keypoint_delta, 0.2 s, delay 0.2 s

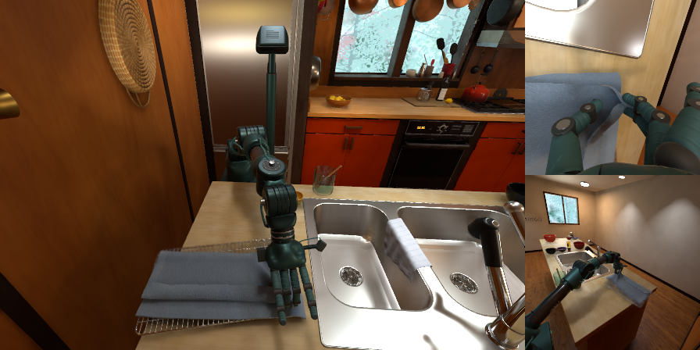R 69 575 353, 11 88 -45, 10 -46 -88, 29, tips 0 -25 144, 35 102 129, 12 22 146, -12 23 147, -35 102 129. Camera 1552, 0 52 85, 100 0 0

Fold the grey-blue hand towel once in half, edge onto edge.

R499505500500504506501496493t500495500i500500501m500505501r500505500l500501500
